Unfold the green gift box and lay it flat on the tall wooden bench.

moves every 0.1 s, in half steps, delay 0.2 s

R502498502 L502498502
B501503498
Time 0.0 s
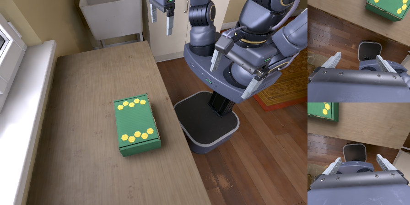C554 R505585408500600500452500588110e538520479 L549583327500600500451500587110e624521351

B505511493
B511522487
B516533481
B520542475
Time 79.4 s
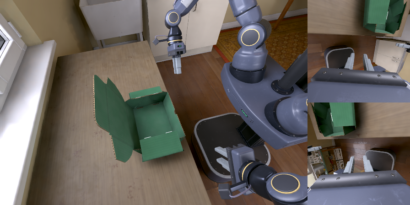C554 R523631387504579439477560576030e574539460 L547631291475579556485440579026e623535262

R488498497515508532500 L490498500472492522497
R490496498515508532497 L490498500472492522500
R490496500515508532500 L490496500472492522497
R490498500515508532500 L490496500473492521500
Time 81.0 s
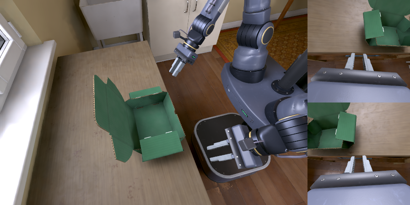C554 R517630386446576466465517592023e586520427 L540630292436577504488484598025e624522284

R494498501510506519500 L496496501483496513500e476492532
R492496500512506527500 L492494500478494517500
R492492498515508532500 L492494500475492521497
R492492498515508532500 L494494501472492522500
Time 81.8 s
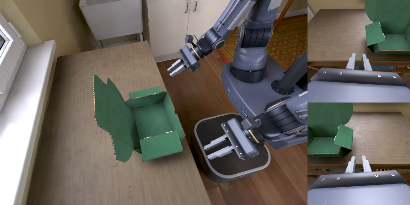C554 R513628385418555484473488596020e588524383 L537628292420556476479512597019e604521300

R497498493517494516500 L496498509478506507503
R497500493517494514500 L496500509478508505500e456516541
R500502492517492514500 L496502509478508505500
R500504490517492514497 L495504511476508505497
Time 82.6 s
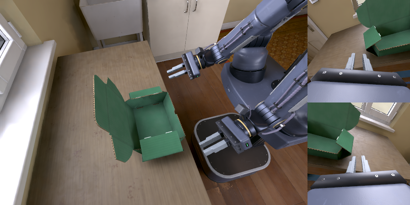C554 R512628382408537489474461588016e589538359 L534628295413537467482540590022e587529313

R499502494509496506500 L498502508487506501497
R500506490516494512500 L495504511481508504500
R501508488517494514500 L495506511478508505500
R502506490513494513500 L496506509481506504500e460528524
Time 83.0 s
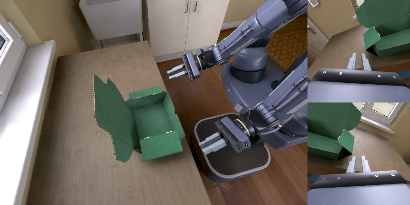C554 R512629381407534489473456585016e589543354 L534629295412534467484545588016e582532312

L499502506e476516488
Le491508459
Le497506448
Le500508447
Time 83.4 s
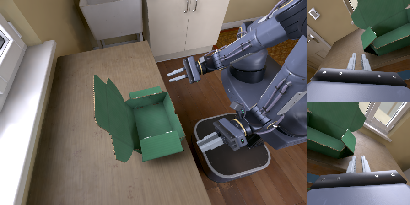C554 R512630379405528488474447581016e590549348 L533630297410529466486554583016e577535311

R500500498505498503503 L499500504495502503503e489514467
R502504492512496509503 L498504508485506503500
R501508488515494514503 L497506514479508503500
R501508488517492514503 L495506513478508505500
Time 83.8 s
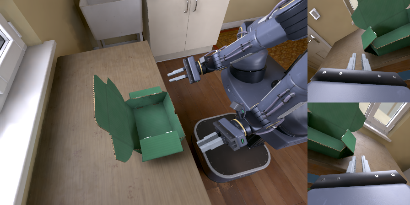C554 R512630379405527488474444579016e591552346 L532630297410527466486556581016e574539305

R502504492512494511503 L496504507483504504497e468532505
R503502497505498505497 L501502504491502502500e483522467
R502500498 Le495516441
L502498502e500514436
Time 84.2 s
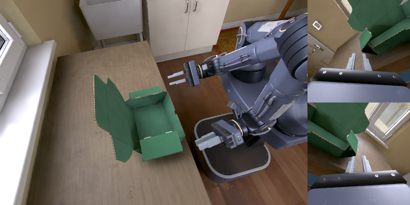C554 R512632376403520486476435572020e592561340 L531631299408520467488567573019e568545305

Le502516437
Le504520437
R502500500503498503500 L500500502496502501500e496524454
R501504494510496508500 L499502506487504503500
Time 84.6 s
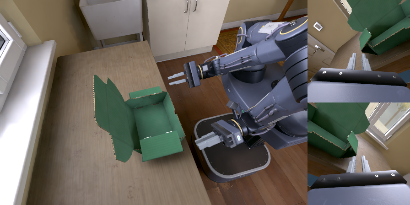C554 R512632376403520486476434572016e592561340 L531632299408520467488567573016e569549291

R500508490515494514503 L495506511480508506503
R500508490517492514500 L495506513478508505500
R502504492514494511500 L496504509481506504500e482530500
R503502497507498506497 L499500506489504502497e498532454
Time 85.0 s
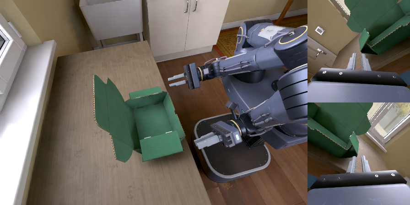C554 R512633374402514484479427565018e594570335 L531633301406514469489574566017e563555293

Le507536424
L502498500e514540419
Le518546420
Le522550421
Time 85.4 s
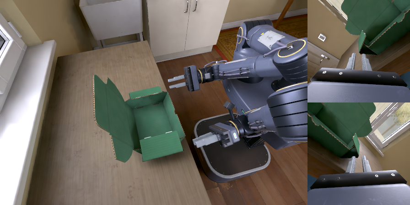C554 R512634373402511483480423561017e595572334 L530633301405512470490578561019e564562280

Le523554425
R502498502 Le527560428
Le530564433
R500498502500500500503 L502500502500500500503e533568438
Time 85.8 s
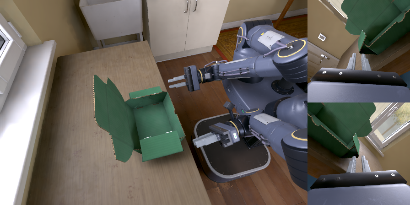C554 R512634373402511483480423561016e595572334 L530633301405512470490578561016e569574263

Le536574440
Le539578445
L502498502500502502497e544580452
R502500502500500500497 L502498502e547586457
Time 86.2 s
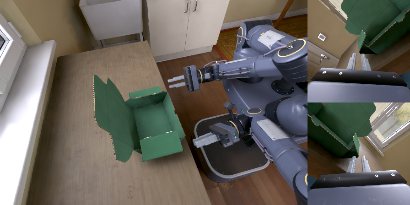C554 R512633373402512483480423561018e595572334 L530633301406512469490578561019e577590250

Le549588464
Le551592475
R502500502 L502500502500500500507e553598481
Le556596490
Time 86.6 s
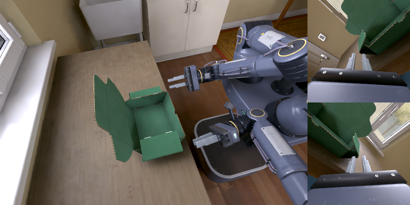C554 R512634373402512483480423561018e595572334 L530633301405512470490578561014e588609243

R500502500503498505500 L499500504493502503500e540568497
R499502496510494508500 L497502505485506505500
R497502493516494512500 L494502509478508505500
R497500493517494514497 L494500509478508505497
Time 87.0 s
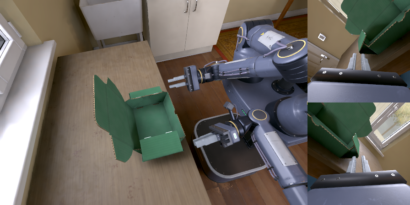C554 R512634373402510482481421559016e595576333 L530633301405510470490580559016e596623241

R497502495517492514507 L494500507478508505500e497484497
R496500499517492514500 L495500505476508505500
R492498498512494511500 L489498502483504502500
R486498497505498505500 L484496498
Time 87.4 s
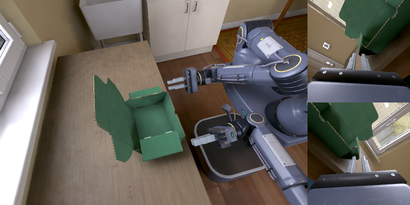C554 R511634371403503477487413547013e596586330 L528634302403502475490589545013e594618241

R480500498 L478498497
R476500499 L476498497
R480498498 L482500498
R492498500 L492498498
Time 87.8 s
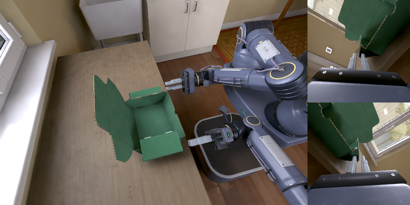C554 R507634370403500476489411543013e594587330 L524634302403500476490591541013e593616241

hold
L502498502
hold
hold
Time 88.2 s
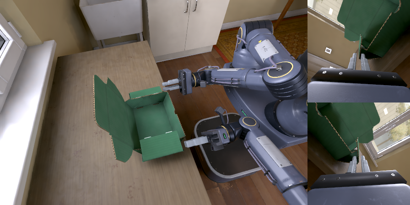C554 R505634370403500476489411543013e593587331 L522634301403500476490591541013e593615241

hold
R501500504 L501498504
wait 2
R500498502 L500498502
R488498497 L486500499
R475500494 L473500494e502494498
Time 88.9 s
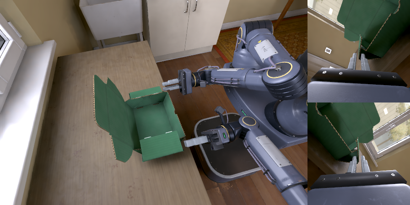C554 R505634370403500476489411543013e593587331 L522634301403500476490591541013e593615241

R468500495 L469500493
R470500495 L472502496
R476500497 L478502499
R482496498 L482498498
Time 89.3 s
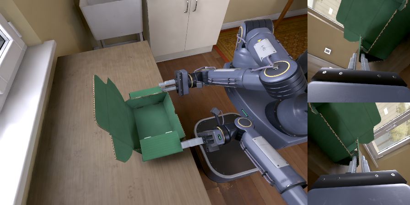C554 R499635369403500476489411544013e589587331 L516634300403500476490591541013e592614241

R490498500 L490498500
hold
hold
R502498500
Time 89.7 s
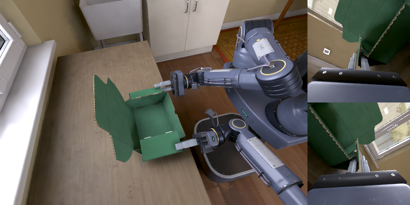C554 R496635368403500476489411543013e588586332 L513634299403500476490591541013e591613241

R502498500500500500503 L502498502500500500503
L500496502
R503500503
L502496500
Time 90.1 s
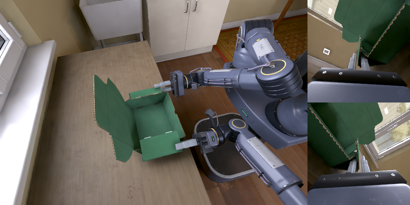C554 R496634368403500476489411543013e588586332 L513634299403500476490591541013e591613241

R502498502500500502496 L502498500498500502496
R502498502
R502500502500500500495 L502498502500500500495
hold
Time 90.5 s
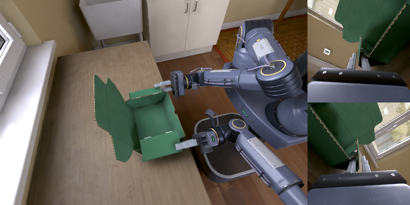C554 R496634368403500476490410543016e588587332 L513634299403500476490591540016e591612241

R502498502500500500496 L502498502500500500497
R502498502500500500497
R502498502500500500497 L502498502500500500497
hold
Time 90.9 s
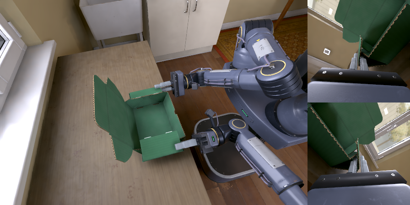C554 R496635368403500476489410543007e588587332 L513634299403500476490591540007e591612241

R502498502498500500497
R502498502492500498500 L502496500506500501500e509510496
R501496504484500496500 L502494500516500504497
R501494506477500495500 L502494498523500507500
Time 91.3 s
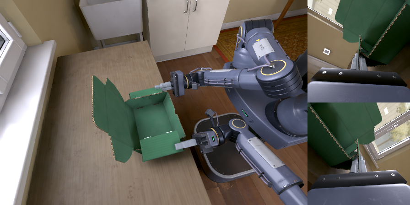C554 R496634368403500476489412545002e588586332 L513634299403500476490590542002e592613241

R501492506471500493500 L503492497531500509500
R500492508467500493504 L503492497533500509504
R502492509467500493500 L502492498533500509500e524532495
R500494508467500493500 L503494497533500507500
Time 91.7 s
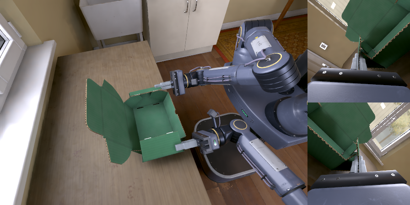C554 R496633369403500476484424563002e583580334 L513633298403500476485578560002e596618240

R501496506465500492500e478480516 L503494495535500508500
R500496508466500494500 L503496495533500509500
R500496508468500495500 L503496495533500509500
R498496508467500493500 L503496497533500507500e524534501
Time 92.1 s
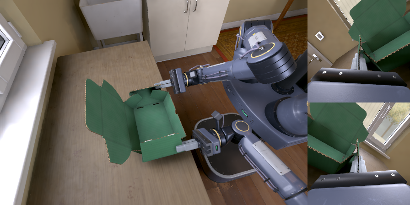C554 R496632370403500476480443580002e578575338 L513632297403500476481559578002e601624239

R498498508465500492500 L503496495533500507500
R500498510467500493500 L503498495533500509500
R500498510467500493500 L503498495533500509500
R500498510467500493500 L503498497533500507500
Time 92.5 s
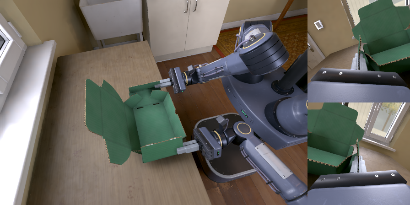C554 R495632371403500476478465591002e572570342 L514632295403500476478536590002e607631240

R500498508467500493500 L503498497533500509500e526536510
R500498508467500493500 L505498495535500510500
R500498510467500493500 L505498495533500509500
R500500510467500493500 L503498495533500507500
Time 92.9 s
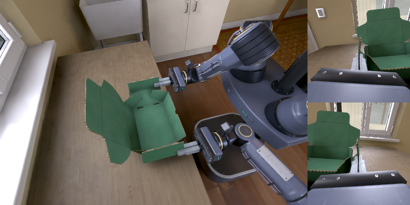C554 R495632373403500476476491597002e566566348 L514632294403500476476510597002e612638242

R500502510465500492500 L501498494533500507500
R500500508467500493500e479492522 L503500495533500509500e519520506
R500500508467500493500 L503502495533500509500e514510503
R500502508467500493500 L504502493533500509500
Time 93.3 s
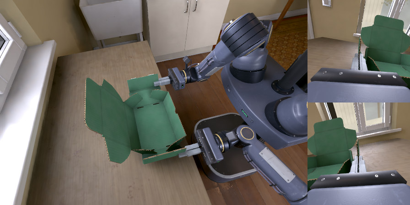C554 R495632375403500476476517596002e560563353 L514632292403500476476484596002e616643243

R500502510467500493500 L503502495533500509500e512508503
R500500510467500493500 L503502495533500509500e507500497
R500502508467500493500 L503502495533500509500
R500502508467500493500 L503502495533500509500e511508505
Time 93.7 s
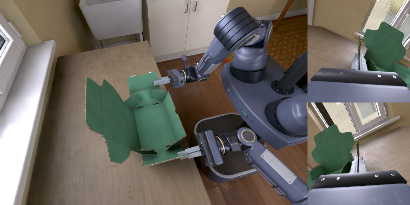C554 R494633376403499476478542588002e555562359 L515633291403500476478459589002e619644243

R498502508467500493500 L503502497533500509500e506498499
R498504508467500491500 L503504497533500507500e503494497
R500506508469500491500 L503504497533500507500e504498499
R503504507473500494500 L502502498527500508500
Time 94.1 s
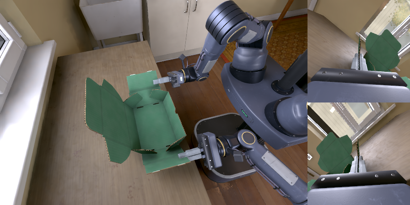C554 R494634377403500476482563575002e551560365 L515634289403500476481437575002e621644243

R501502504480500496500 L502502498519500506500
R502500502490500498500
hold
hold
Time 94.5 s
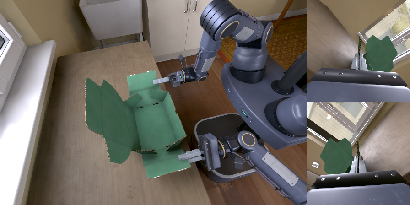C554 R494634378403500477484574565002e548560369 L515635288403500476484426565002e623646244

R502500502492500498500 L502498500507500504500e498498500
R501502504482500496500 L502500498517500506500e498496498
R499504506475500494500 L502502498525500508500e500496498
R499504506469500493500 L502502498531500509500e502496500
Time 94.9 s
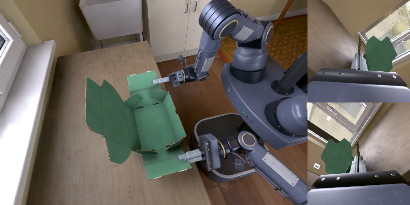C554 R494635378403500477485578560002e547560371 L516635288403500476485422560002e623645243

R501504504467500493500 L502502498533500509500e502496498
R501504504467500493500 L502502498533500507500e500496498
R501506504465500492500 L502504498533500507500e502500500
R499504504465500492500 L502504500535500510500
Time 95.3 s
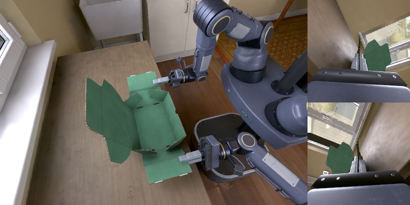C554 R494636379403500477490591540002e543560377 L516636288403500476490409539002e623644243

R501506504465500492500 L502506500535500510500e506512508
R501506504465500492500 L502506500535500508500e500498500
R501506504465500492500 L500504500535500508500e498494498
R501506504465500492500 L500506500533500509500e498498500
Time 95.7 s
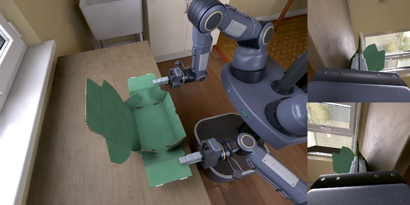C554 R493638380403500477497599514002e539561383 L516637287403500476496401514002e625646244

R502506502465500492500 L502506500533500509500e498498498
R502504500467500493500 L504504501533500507500e498498498
R502502502475500494500 L503502503527500506500e498498500
R502502502480500496500 L502502502520500504500
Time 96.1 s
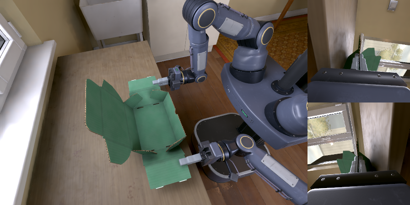C554 R493639380403500477503599489002e536562389 L516639287403500476503401489002e625645243

R502502500488500497500 L500500502510500502500e500498500
hold
hold
L502498500
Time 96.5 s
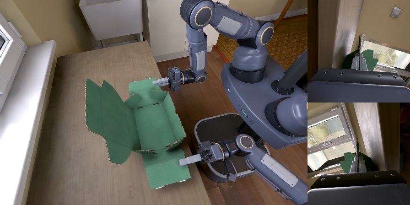C554 R493640380403500477505598479002e535563391 L516639287403500476505402479002e624644243

hold
hold
hold
L502498500
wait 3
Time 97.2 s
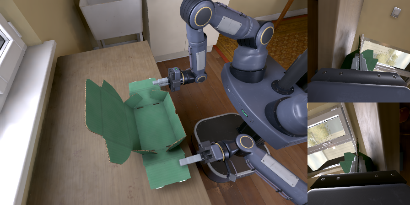C554 R493640380403500477505598479002e535563391 L516639287403501476505402480002e625644243

R502496502507500504500 L502496500494500501500
R502494502515500505500 L500494500484500498500
R502494500523500505500 L500492502477500495500
R502492500529500507500e514492473 L502490502471500493500
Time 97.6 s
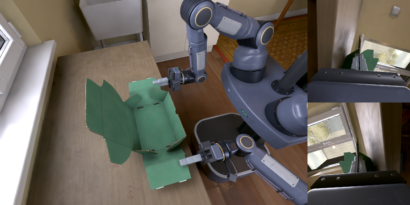C554 R493639380403500477503599485002e536563390 L516639287403500476504401485002e624643242

R502490500531500507500 L502490502467500493500
R502492498531500507500 L502490502467500493500
R502492498533500507500 L501490504467500493500
R502492498533500507500 L499490504467500493500
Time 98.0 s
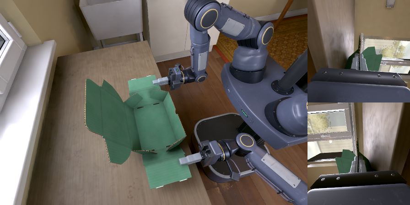C554 R493638380403500477498600508002e539561384 L516637287403500476498400509002e619636239

R502492498533500509500 L499490504466500494500
R502492498533500509500e518498467 L501490504466500494500
R502492498531500507500 L501492504467500493500
R502492498533500507500 L501492504467500493500
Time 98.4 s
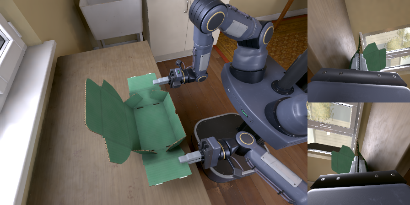C554 R494636379403500477492594533002e542560378 L515636288403500476492406533002e614628237

R502492498533500507500 L501490506467500493500
R503492497531500507500 L501492504469500493500
R505492497525500506500 L501492504475500494500e486480499
R504496501518500504515 L501496504482500496514
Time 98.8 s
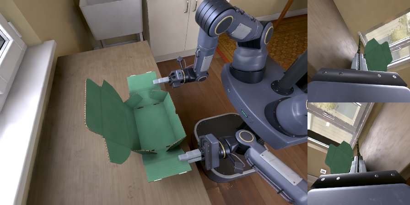C554 R494635378403500477487582555002e546559372 L515634289403500476486418555002e609620235

R502498500510500502510 L501496504490500498510
hold
hold
R502498502
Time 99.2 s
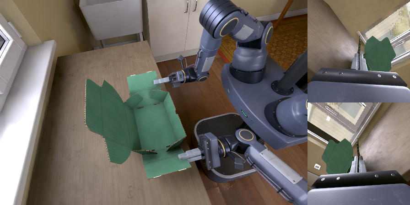C554 R494634378403500477485577562010e548559370 L515634289403500476484423562012e608618235

hold
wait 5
L500500502
hold
L502498502
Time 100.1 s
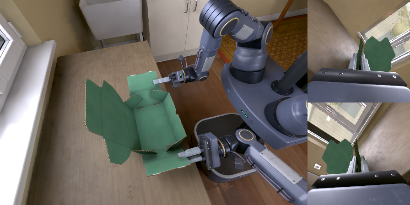C554 R494634378403500477485577562012e548559371 L515634289403500476485423562012e608619235

hold
R502500500 L502500502
R506508493504500501500 L502508511496500501500
R508516483508500502500 L499516520492500498500
R509522479507500504500e503528470 L498520528490500498500
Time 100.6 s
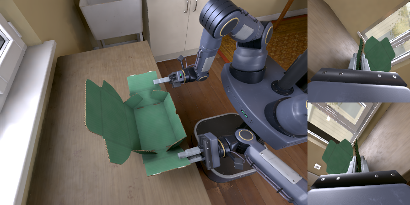C554 R494635377403500477485577563012e548560370 L515635289403500476485423562012e607620236

R509524477509500504500 L497524532490500498500
R509520479510500502500 L498522526490500498500
R508516483508500502500 L499516522492500498500
R506510491 L501508515496500499500
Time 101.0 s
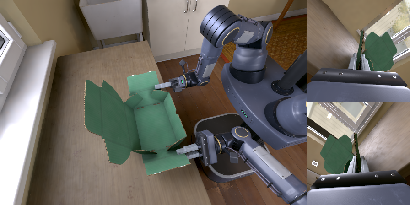C554 R496640372403499477483572568012e549565364 L514640295403500476483428568012e601624239

hold
hold
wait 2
R502500502500500500496 L502498500500500500496
hold
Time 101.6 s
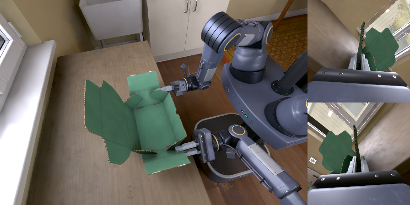C554 R497642371403500477483570570012e549567362 L514641297403500476483430569012e599625240

R502498502500500500496 L502500502498500500496
hold
R502498500500500500497 L502498502500500500497
L502498502500500500497
hold
R502500502500500500497
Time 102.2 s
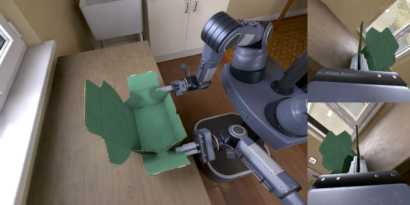C554 R497641370403500477483570570006e549567362 L514642297403500476483430570006e599625240

L500498500500500500504
L502498502502500502504
R502498500498500500497 L502498502
R500498502492498498504 L502498500508500502500
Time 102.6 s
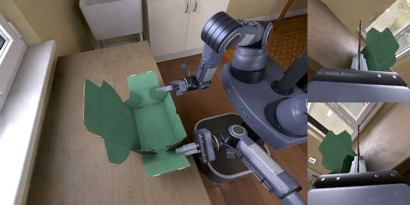C554 R497642371403500477483569570002e549567362 L514642297403500476483431570002e599625240

R499500504484498496500 L500498498514500503500
R499500506476500497500 L503498497521500507500
R500500508472500496500 L503500495527500508500
R500500508471500493500 L503500495531500507500
